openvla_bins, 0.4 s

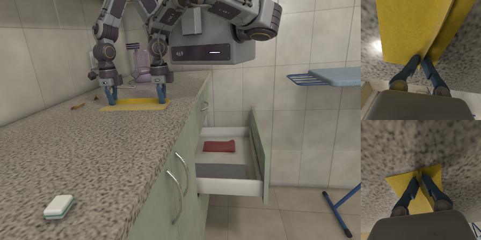R -252 -70 875, 8 94 33, 20 -34 92, 3. L -63 -73 832, 8 94 33, 22 -34 92, 2. Base. Camera 1115, -9 -94 -33

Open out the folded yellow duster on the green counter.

119 103 91 134 128 126 0 119 103 91 134 127 126 0 128 128 128
